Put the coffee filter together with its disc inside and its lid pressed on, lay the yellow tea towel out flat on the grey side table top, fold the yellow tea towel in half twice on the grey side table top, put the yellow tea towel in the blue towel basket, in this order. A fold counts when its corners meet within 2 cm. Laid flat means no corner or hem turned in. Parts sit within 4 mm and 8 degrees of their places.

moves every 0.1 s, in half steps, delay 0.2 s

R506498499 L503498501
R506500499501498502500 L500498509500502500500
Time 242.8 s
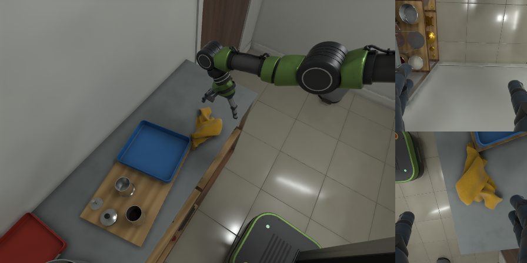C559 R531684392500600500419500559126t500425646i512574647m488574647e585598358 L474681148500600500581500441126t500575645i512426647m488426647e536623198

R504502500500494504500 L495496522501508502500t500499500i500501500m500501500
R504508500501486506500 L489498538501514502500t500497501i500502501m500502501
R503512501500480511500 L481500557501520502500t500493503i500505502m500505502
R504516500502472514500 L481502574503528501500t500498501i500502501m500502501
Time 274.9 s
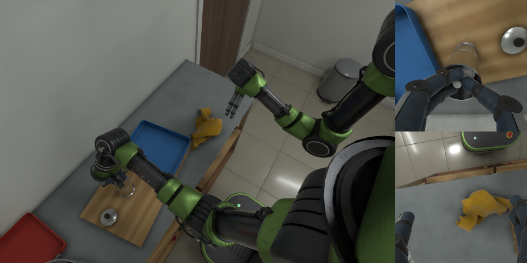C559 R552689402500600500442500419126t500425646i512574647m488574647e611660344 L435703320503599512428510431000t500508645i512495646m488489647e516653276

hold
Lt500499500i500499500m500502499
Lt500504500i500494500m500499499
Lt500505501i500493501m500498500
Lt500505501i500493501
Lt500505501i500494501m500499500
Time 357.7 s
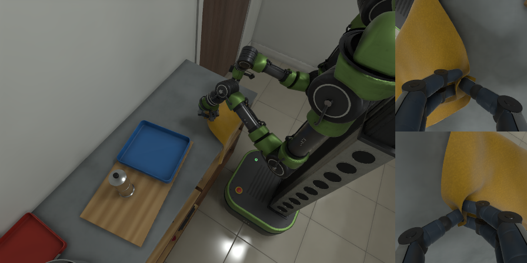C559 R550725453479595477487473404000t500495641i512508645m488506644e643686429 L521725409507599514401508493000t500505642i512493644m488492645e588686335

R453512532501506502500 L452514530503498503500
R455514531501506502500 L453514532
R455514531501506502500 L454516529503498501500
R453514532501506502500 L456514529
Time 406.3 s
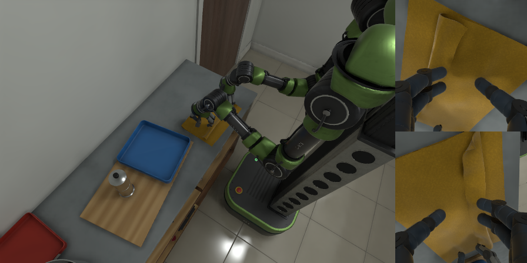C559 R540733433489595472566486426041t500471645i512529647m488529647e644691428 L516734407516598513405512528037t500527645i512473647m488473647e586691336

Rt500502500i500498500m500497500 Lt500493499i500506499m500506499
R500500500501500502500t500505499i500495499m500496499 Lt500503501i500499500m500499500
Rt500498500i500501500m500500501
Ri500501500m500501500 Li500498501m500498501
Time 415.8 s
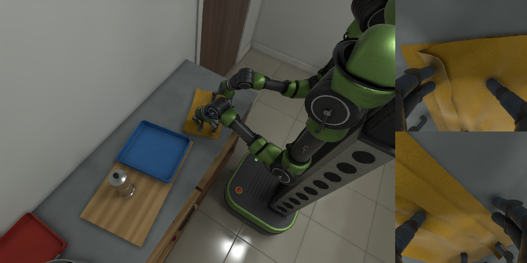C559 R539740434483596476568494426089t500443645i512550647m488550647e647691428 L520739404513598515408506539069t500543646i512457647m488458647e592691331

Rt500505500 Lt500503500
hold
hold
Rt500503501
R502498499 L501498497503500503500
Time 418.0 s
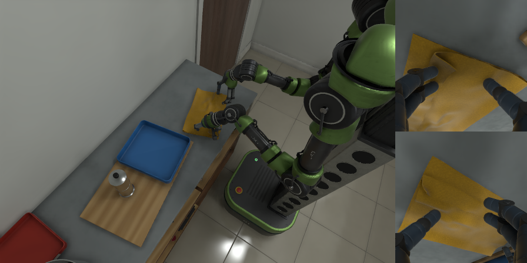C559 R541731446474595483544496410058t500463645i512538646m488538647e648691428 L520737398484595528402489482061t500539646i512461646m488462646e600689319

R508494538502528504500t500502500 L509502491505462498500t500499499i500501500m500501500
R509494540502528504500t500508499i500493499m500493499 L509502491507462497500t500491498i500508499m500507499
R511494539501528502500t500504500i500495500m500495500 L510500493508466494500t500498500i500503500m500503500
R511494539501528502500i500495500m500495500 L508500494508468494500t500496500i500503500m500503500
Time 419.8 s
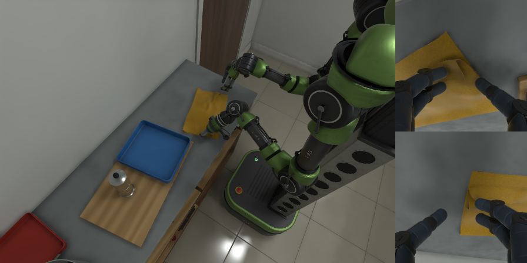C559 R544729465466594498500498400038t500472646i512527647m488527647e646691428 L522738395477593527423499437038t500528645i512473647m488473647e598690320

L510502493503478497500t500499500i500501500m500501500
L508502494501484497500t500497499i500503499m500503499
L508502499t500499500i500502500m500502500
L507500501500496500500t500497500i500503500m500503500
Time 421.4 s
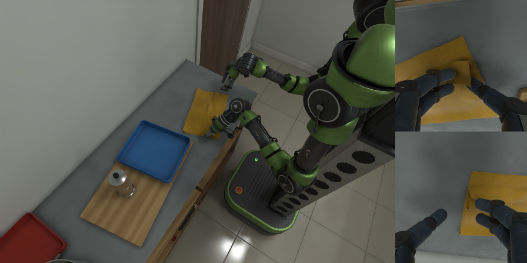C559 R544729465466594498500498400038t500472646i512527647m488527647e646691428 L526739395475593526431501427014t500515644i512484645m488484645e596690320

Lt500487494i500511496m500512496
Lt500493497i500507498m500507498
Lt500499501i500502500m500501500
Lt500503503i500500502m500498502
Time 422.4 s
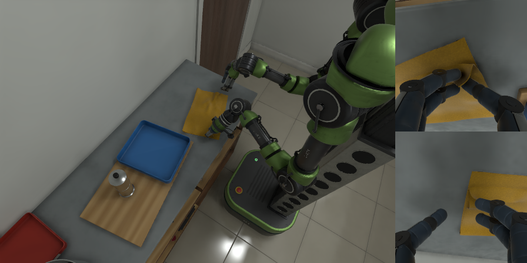C559 R544729465466594498500498400038t500472646i512527647m488527647e646691428 L526739395475593526431501427000t500509644i512491645m488491645e596690320

Lt500499500i500500501m500501500
Lt500498500m500502500
Lt500496498i500503499m500503499
Lt500499500i500502500m500502500
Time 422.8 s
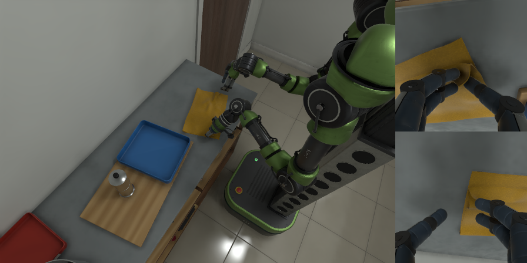C559 R544729465466594498500498400038t500472646i512527647m488527647e646691428 L526739395475593526431501427004t500511645i512490646m488490646e596690320

Lt500497500i500504500m500504500
Lt500498501
Lt500497501i500504501m500504501
Lt500496500i500504500m500504500
Lt500495500i500505500m500505500
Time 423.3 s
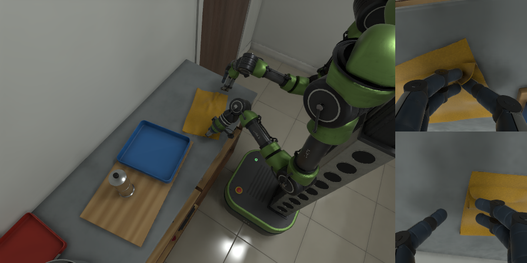C559 R544729465466594498500498400038t500472646i512527647m488527647e646691428 L526739395475593526431502427000t500508645i512493646m488494646e596690320

Lt500494500i500506500m500505500
L500498500t500493497i500506498m500505498
L499494498t500482490i500515493m500514493
L501490497t500473483i500523488m500521488
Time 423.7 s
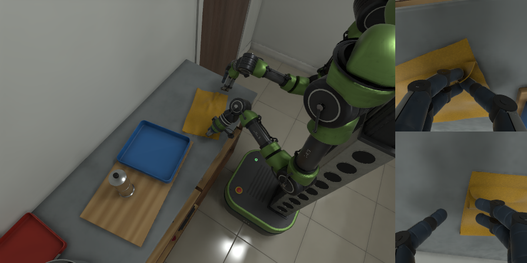C559 R544729465466594498500498400038t500472646i512527647m488527647e646691428 L526738395475593526431502427000t500506647i512495648m488497648e596690320

L503486497t500472482i500524487m500522488
L506484493
L506484493
hold
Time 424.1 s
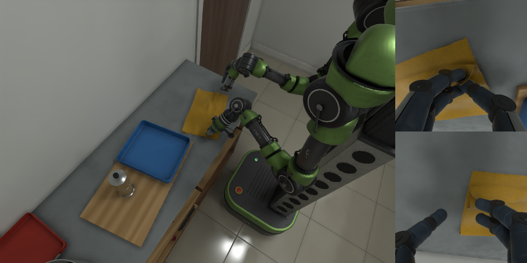C559 R544729465466594498500498400038t500472646i512527647m488527647e646691428 L526737395475593526432502427000t500503645i512497647m488501646e597690320

L503494497
hold
hold
hold
L501496497504500498500
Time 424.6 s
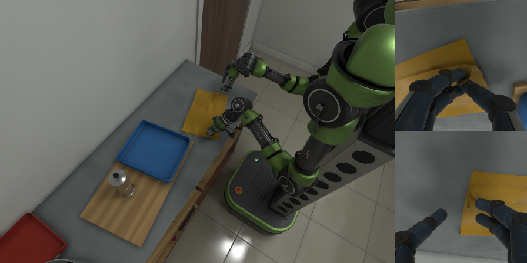C559 R544729465466594498500498400038t500472646i512527647m488527647e646691428 L527735394475593526431501427000t500503645i512497647m488501646e597690319

L503492497509500496500
L501488493515500493500
L501486488521500493500
L501484487525500491500
L502484486526500490500
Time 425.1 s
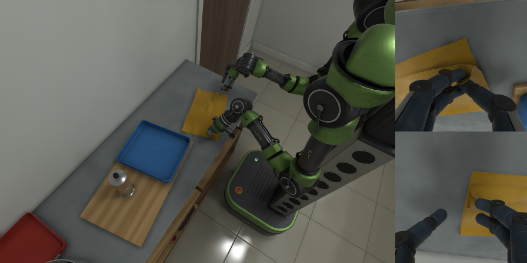C559 R544729465466594498500498400038t500472646i512527647m488527647e646691428 L527734394477593530431506427000t500503645i512497647m488501646e598689318

L502486486526500490500
L505488487526500490500
L507490486526500490500
L508492488526500490500
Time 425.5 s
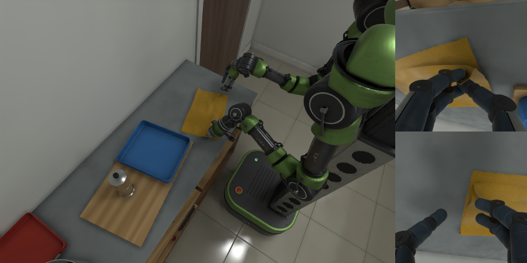C559 R544729465466594498500498400038t500472646i512527647m488527647e646691428 L527732392482588543432521429000t500503645i512497647m488501646e604688315

L508494488526500489500
L507494490526500489500
L507494490523500492500
L506496493517500494500
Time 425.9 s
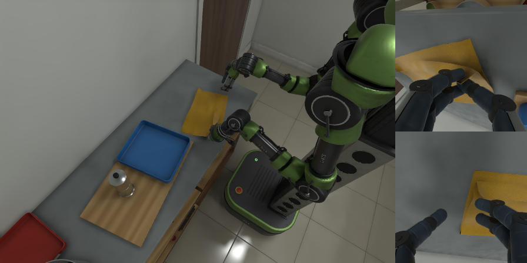C559 R544729465466594498500498400038t500472646i512527647m488527647e646691428 L528731390487582556434535434000t500503645i512497647m488501646e611686314

hold
hold
hold
L500498500
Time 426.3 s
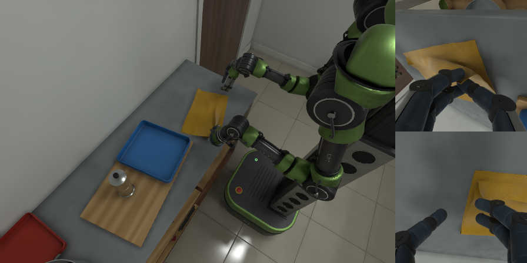C559 R544729465466594498500498400038t500472646i512527647m488527647e646691428 L529730389491575565436545438000t500503645i512497647m488501646e616685315

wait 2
R501500493500502500500
R500504489500504500500
R497508479500508500500
R497514473500510500500
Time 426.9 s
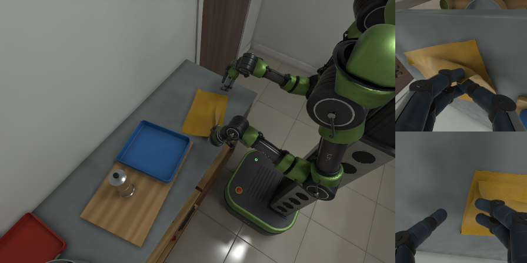C559 R544729465466594498499498400038t500472646i512527647m488527647e646691428 L529730389491575565436546438000t500503645i512497647m488501646e616685315

R497516469500512500500
R498518470500512500500
R501522478500510500500
R502526484500508500500
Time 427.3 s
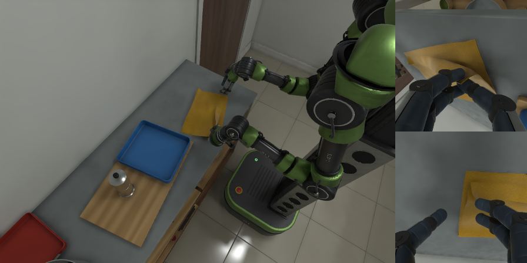C559 R543731461466594500494498400038t500472646i512527647m488527647e646691428 L529730389491575565436545438000t500503645i512497647m488501646e616685315

R504528489500506500500
R504526494500506500500
R503520497
R502516499498502501500
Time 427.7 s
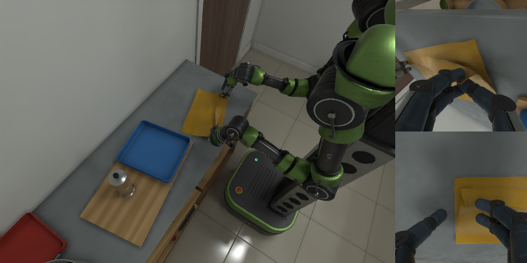C559 R543735458466594502489498401038t500472646i512527647m488527647e646691428 L529730389491575565436545438000t500503645i512497647m488501646e616685315

R500510500
hold
hold
R502500499
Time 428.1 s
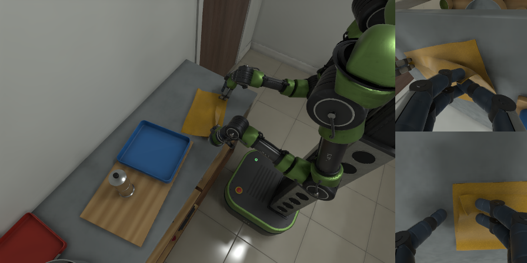C559 R543738457466594502487497401038t500472646i512527647m488527647e646691428 L529730389491575565436545438000t500503645i512497647m488501646e616685315

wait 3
R502498499502500499500
R502498499503500501500t500501500
R503498497t500504499i500497499m500497499
R502498495t500504500i500497500m500497500
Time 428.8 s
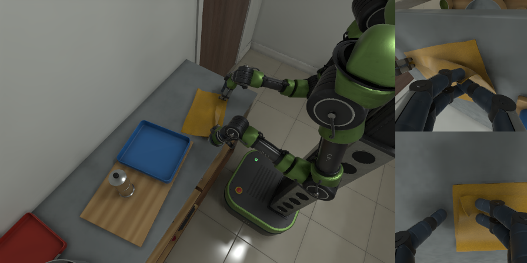C559 R543739457466594502487498401038t500472646i512527647m488527647e646691428 L529730389491575565436545438000t500503645i512497647m488501646e616685315

R501498493t500504499i500497499m500497499
R499498494t500510497i500492498m500492498
R499498492500498500500t500503500i500496500m500496500
R499498492t500502501
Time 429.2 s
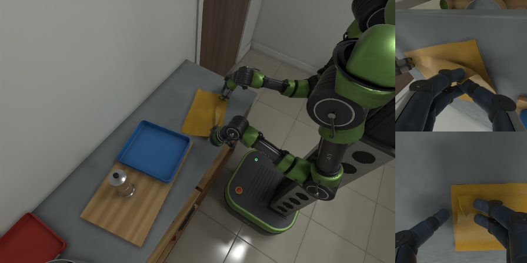C559 R543739457465594503487498401031t500476645i512524646m488524646e646691428 L529730389491575565436545438000t500503645i512497647m488501646e616685315

R501498493t500500502i500498502m500498502
R501500493499500503500t500503501i500497501m500497501
Ri500496500m500496500
R502500495t500505499i500496499m500496499
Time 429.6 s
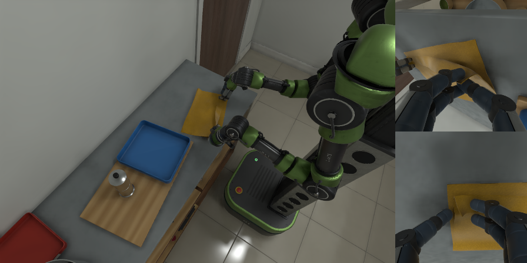C559 R543738455465594503488498401023t500480645i512520647m488520647e646691428 L529730389491575565436546438000t500503645i512497647m488501646e616685315

Rt500509497i500493498m500493498
R501500497t500502500i500499500m500499500
Rt500498501i500500501m500500501
Rt500498501i500501501m500501501
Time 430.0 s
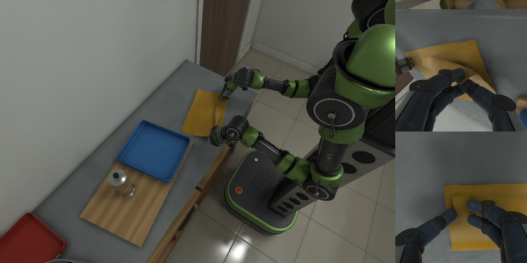C559 R543739455464593502488498401010t500487644i512514646m488514646e647691428 L529730389491575565436545438000t500503645i512497647m488501646e616685315

Rt500503499i500497499m500497499
Rt500501500i500499500m500499500
Rt500499500
Rt500498501
hold
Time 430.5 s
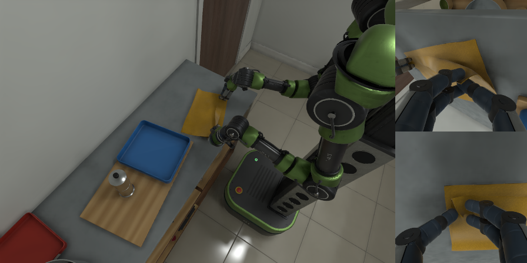C559 R543739455464593502488498401010t500487645i512514646m488514646e647691428 L529730389491575565436546438000t500503645i512497647m488501646e616685315

hold
R501498497
Rt500503500i500497500m500497500
R502498495t500504498i500498499m500497499
R501498493t500502500i500498500m500497500
Rt500504500i500496500m500495500
R502500495i500497501
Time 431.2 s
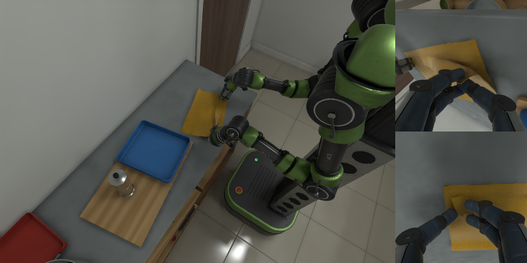C559 R543739454464593502488498401008t500487645i512512646m488513646e647691428 L529730389491575565436546438000t500503645i512497647m488501646e616685315

Rt500504500i500496500m500495500
Rt500504500i500495500m500495500
Rt500504500i500495500m500495500
Rt500504500i500495500m500495500
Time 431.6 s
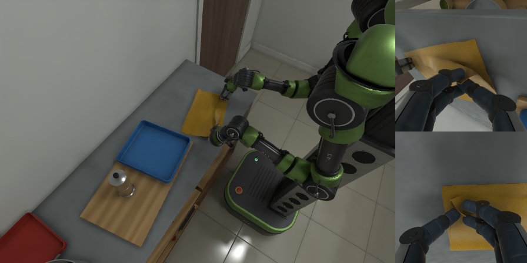C559 R543739453464593502488498401001t500491645i512509647m488508647e647691428 L529730389491575565436546438000t500503645i512497647m488501646e616685315

Rt500505500i500494500m500495500
Rt500506500i500494500
Rt500508496i500493497m500494497
R502498499t500519490i500484492m500485493
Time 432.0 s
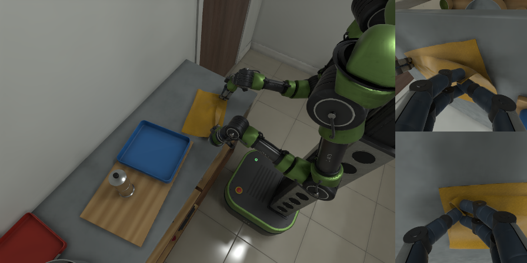C559 R543739453464593502488498401000t500493646i512506648m488504647e647691428 L529730389491575565436546438000t500503645i512497647m488501646e616685315

R500494500t500527482i500476487m500478488
R500488500t500527482i500476487m500477487
R502484499t500526483m500479488
R506482499
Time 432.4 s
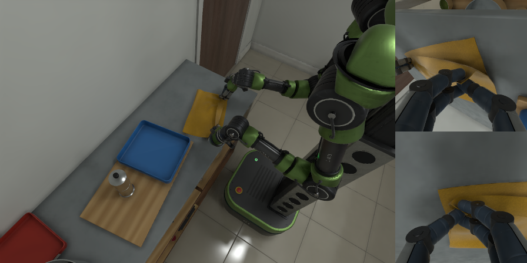C559 R543738453464593502488498401000t500497645i512504647m488500646e647691428 L529730389491575565436546438000t500503645i512497647m488501646e616685315

R509482500
R507486501
R505490502i500478488
hold
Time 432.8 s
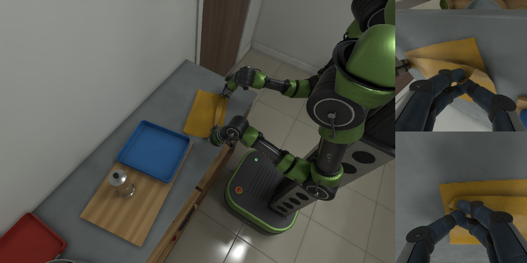C559 R544736453464593502488498401000t500498644i512503647m488499646e647691428 L529730389491575565436546438000t500503645i512497647m488501646e616685315

hold
hold
R498498501 L500498500
R495494502499498503500 L496496500498498501500
R485486505498498505500 L487490501497496503500
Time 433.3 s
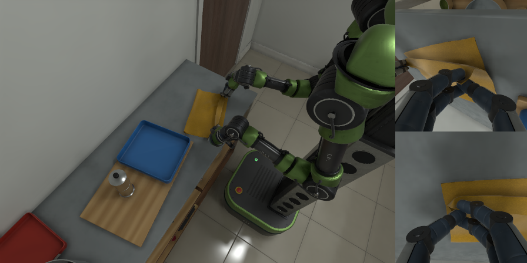C559 R544734454464593502488498401000t500498644i512503647m488499646e647691428 L529730389491575565436546438000t500503645i512497647m488501646e616685315

R477476508497498508500 L480484505494496507500
R471466513496496511500 L473480508493494508500
R467462515494496511500 L469478509493494510500
R463460515494496511500 L465474509493494510500
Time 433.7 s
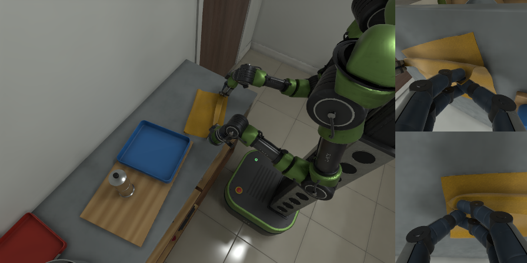C559 R542733454462592501489496401000t500498644i512503647m488499646e646691428 L527729390489576564436543437000t500503645i512497647m488501646e615685316

R460458514494498511500 L465470509493494510500
R459458512494496511500 L463466510493494508500
R461458511496496511500 L466464511493494508500
R461458511496496511500 L463464510493494510500
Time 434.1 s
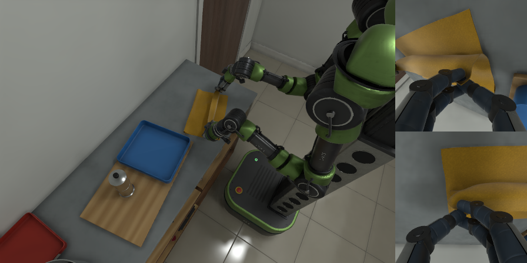C559 R535726457456590497491492401000t500498644i512503647m488499646e642691429 L521725391482578560436537433000t500503645i512497647m488501646e610687318

R462458513496498511500 L462462508493494510500
R462458513494498511500 L462462508493494510500
R462458513494498511500 L462462508493494508500
R460458509496498511500 L462462508493494508500
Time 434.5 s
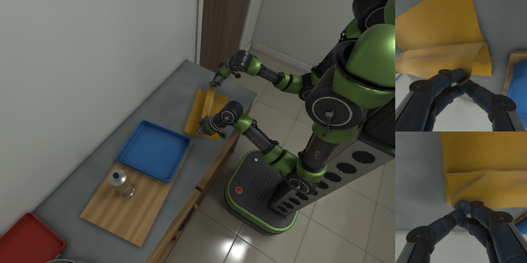C559 R528719459451587493494489401000t500498644i512503647m488499646e637691430 L514719393476579556437531429000t500503645i512497647m488501646e604689322

R462460508496498511500 L462460508494494507500
R460460509496496511500 L460460509495494509500
R460460509496496511500 L458460510495494509500
R458460510496496511500 L457462511493494508500
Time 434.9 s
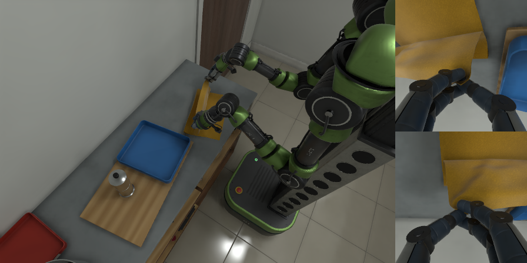C559 R521712460446583490496486401000t500498644i512503647m488499646e631690431 L507712394471580552438525426000t500502645i512497647m488501646e597691327

R458464510495498509500 L457460513493494508500
R461466511495498509500 L461462511494494507500
R463470510497498508500 L467466510494496507500
R475476507 L477476508
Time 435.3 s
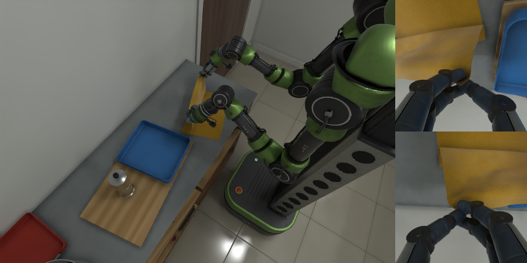C559 R513706462441580487499483401000t500499644i512503647m488499646e625689433 L499706396465581548440520423000t500502645i512497647m488501646e590691333

R485482505 L487484506497498503500
R496492502499500503500 L495492502
R500496500
hold
